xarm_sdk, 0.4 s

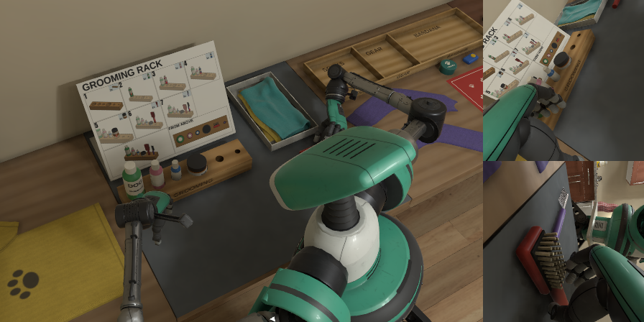R 264 -463 21, 30 62 -72, -83 54 12, 37, tips 15 21 124, 21 73 125, 4 73 125, -12 73 121, -27 75 109. L 466 99 163, 0 0 -100, -34 94 0, 75, tips 15 -2 124, 21 -92 126, 4 -92 126, -13 -92 122, -28 -94 107. Base. Camera -15 642 1272, 29 -57 -77, -88 -48 3
right.set_servo_cartesian([263.5, -462.5, 20.8, 170.6, 42.7, -129.3])
right.set_gripper_position(328)
right.move_thumb(14.8, 20.8, 124.4)
right.move_index(21.4, 72.9, 125.1)
right.move_middle(3.7, 72.9, 125.2)
right.move_ring(-12.1, 73.4, 121.4)
right.move_little(-27.4, 75.5, 108.8)
left.set_servo_cartesian([466.4, 99.2, 163.4, -179.9, 0.2, -160.1])
left.set_gripper_position(667)
left.move_thumb(15.2, -1.7, 124.4)
left.move_index(21.3, -92.0, 125.7)
left.move_middle(3.9, -92.0, 125.5)
left.move_ring(-12.9, -92.5, 121.9)
left.move_little(-27.8, -94.0, 107.5)
base.move(0.0, 0.0, 0.0)

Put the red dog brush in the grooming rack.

right.set_servo_cartesian([263.5, -462.4, 16.1, 170.6, 42.7, -129.3])
right.set_gripper_position(330)
right.move_thumb(14.9, 20.6, 124.4)
right.move_index(21.4, 72.9, 125.0)
right.move_middle(3.7, 72.5, 125.1)
right.move_little(-27.4, 75.6, 108.8)
left.set_servo_cartesian([466.7, 99.2, 162.8, -180.0, 0.1, -160.1])
left.move_thumb(15.2, -1.8, 124.5)
left.move_index(21.3, -92.2, 125.7)
left.move_middle(4.0, -92.2, 125.5)
left.move_ring(-12.9, -92.6, 121.9)
left.move_little(-27.7, -94.1, 107.6)
